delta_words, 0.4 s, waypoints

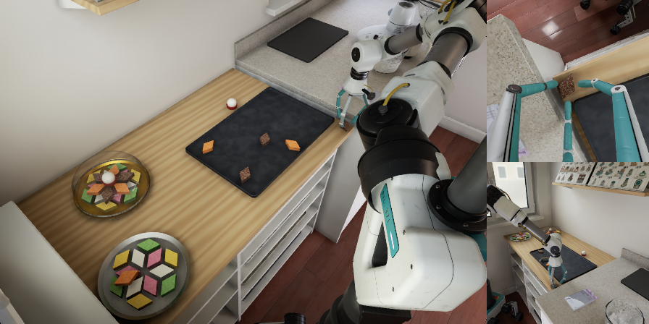R 403 881 1016, 0 100 0, -100 0 5, 50, tips 0 -31 200, 27 16 199, -27 16 200. Base. Camera 915, 0 74 67, 100 0 0

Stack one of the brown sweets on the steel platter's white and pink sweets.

R right 1 down 17 away 2 close 1t500500500i500500500m500500500 B500500500
